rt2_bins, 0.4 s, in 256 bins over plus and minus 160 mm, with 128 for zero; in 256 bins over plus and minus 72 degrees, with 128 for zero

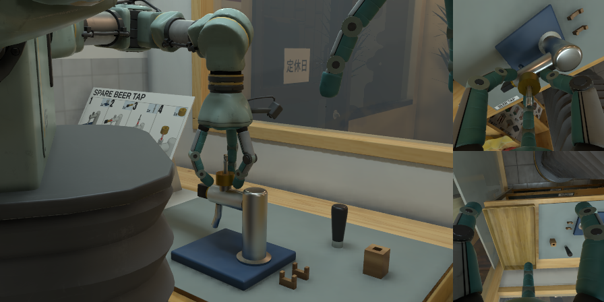R 421 -137 350, 0 0 -100, 0 100 0, 142, tips 0 -82 147, 71 41 147, -71 41 147. L 368 280 161, 0 0 -100, 48 -88 0, 41, tips 0 29 147, 25 -14 147, -24 -14 146. Base. Camera 137 -469 379, 29 93 -21, 96 -30 1

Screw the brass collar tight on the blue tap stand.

0 128 128 128 128 128 128 0 128 128 128 128 128 128 128 128 128 128 128 128 128 128 208 181 128 128 128 128 128 128 128 128 128 128 128 128
